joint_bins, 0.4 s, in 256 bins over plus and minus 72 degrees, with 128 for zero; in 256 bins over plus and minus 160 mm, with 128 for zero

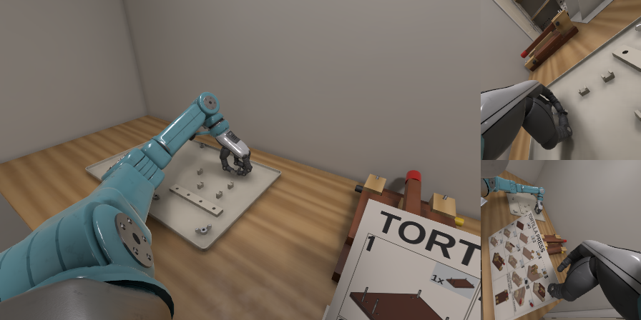R joints 136 47 -61 91 121 -102 3, 419 -200 383, 0 0 -100, 50 87 0, 17, tips 15 24 124, 15 69 125, 7 44 74. L joints 32 68 12 65 92 -99 -73, 441 583 7, 0 0 -100, -61 79 0, 3, tips 18 -33 106, 19 -59 108, 7 -44 64. Torso joints 192. Base. Head 60 31. Camera 164 78 408, 43 74 -52, 87 -50 0

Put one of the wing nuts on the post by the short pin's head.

128 128 128 128 128 128 128 46 128 128 128 128 128 128 128 128 128 131 129 127 128 129 126 130 0 128 128 128 128 128 128 128 127 128 128 128 128 128 128 128
